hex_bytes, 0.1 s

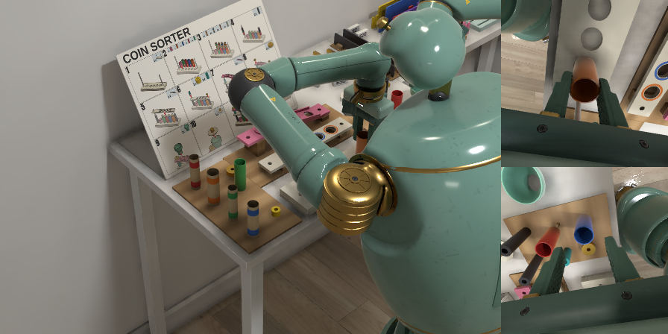R 399 1116 1612, 0 100 0, 64 0 -77, 50. L 252 1167 1484, 1 100 0, -65 0 76, 31. Base. Camera 1241, 0 64 76, 100 0 0

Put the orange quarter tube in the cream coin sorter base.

8008008008008008008A9801805819800800800BDF800800800
